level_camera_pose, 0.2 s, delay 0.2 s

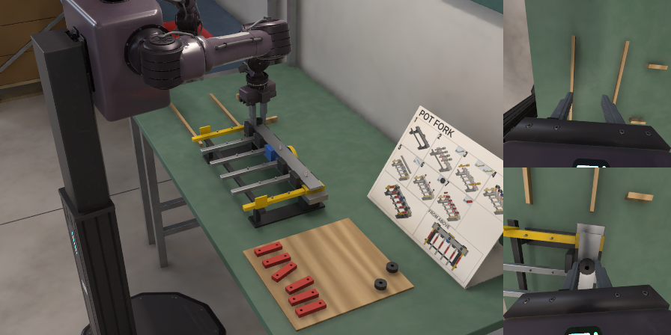R -4 974 1760, 0 100 0, 81 0 59, 27. L -229 936 1995, 0 100 0, 91 0 41, 54. Base. Camera 1084, -1 55 84, 100 3 0
R499743690500600500581500559027 L443734749500600500591500541054 B500500500

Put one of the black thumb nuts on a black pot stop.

R499743690500600500597500477000 L443734749499600500591500541054
